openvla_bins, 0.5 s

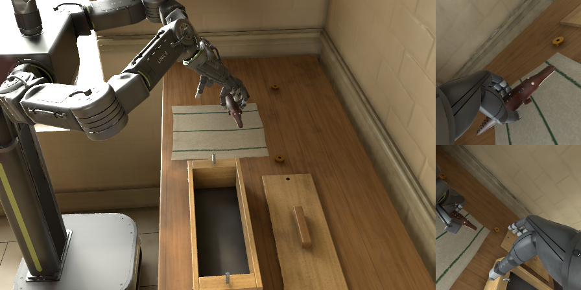R -3 -134 1239, 1 78 62, 100 -3 3, 81, tips 13 -10 103, 18 89 104, 3 89 105, -11 90 102, -24 88 86. L 50 -124 1466, 0 78 62, -99 11 -12, 41, tips 12 -11 104, 18 -64 105, 3 -64 105, -11 -64 102, -23 -60 92. Base. Camera 893, 0 -78 -62

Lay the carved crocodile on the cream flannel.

132 129 129 128 128 128 255 128 128 128 128 128 128 128 128 128 128 128 128 128 128 128 131 129 129 128 128 128 82 128 128 128 128 128 128 128 128 128 128 128 128 128 128 128 119 121 135
